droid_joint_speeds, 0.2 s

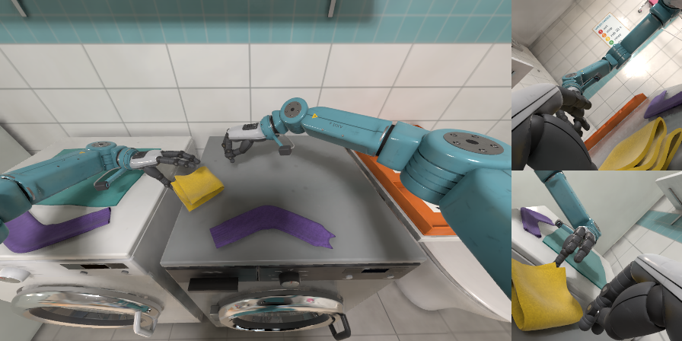R joints 105 15 -93 63 -43 41 126, 625 74 92, 6 40 -91, 15 90 41, 0, tips 13 61 116, 20 40 121, 3 49 124. L joints 92 46 -93 53 -6 84 77, 578 218 55, -4 -72 -70, 4 69 -72, 96, tips 15 12 123, 22 -120 117, 4 -123 122. Torso joints 184. Base. Head 0 40. Camera 208 0 396, 76 0 -65, 0 -100 0

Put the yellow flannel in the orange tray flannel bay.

[0.00, 0.00, 0.00, 0.00, 0.00, 0.00, 0.00, 1.00, 0.000, 0.000, 0.000, 0.000, 0.000, 0.000, 0.000, 0.000, 0.000, -0.02, -0.01, 0.00, -0.05, 0.00, 0.04, -0.02, 0.10, 0.000, -0.064, 0.010, -0.005, 0.141, 0.040, -0.001, 0.125, 0.019, 0.000, 0.000, 0.000, 0.00, 0.00, 0.00]
